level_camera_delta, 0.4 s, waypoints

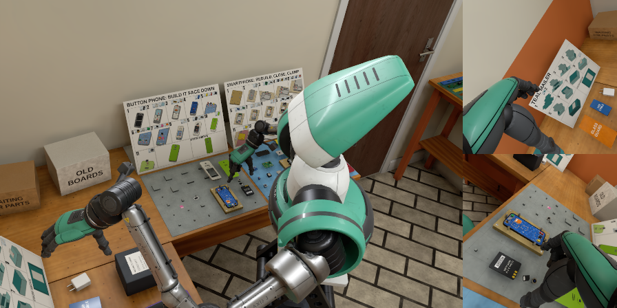R 164 1228 1315, 6 99 -11, -87 0 -49, 63, tips 16 -8 124, 15 97 126, 6 43 75, -10 40 66, -21 39 59. L -243 805 601, 0 100 0, 100 0 -9, 96, tips 15 12 123, 21 -106 124, 4 -106 125, -13 -107 122, -28 -104 102. Base. Camera 2098, 7 64 76, 99 -11 0

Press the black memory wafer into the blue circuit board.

R500500500500500500508t500496500i500509497m500500500r500500501l500500500 L500500500 B500500501
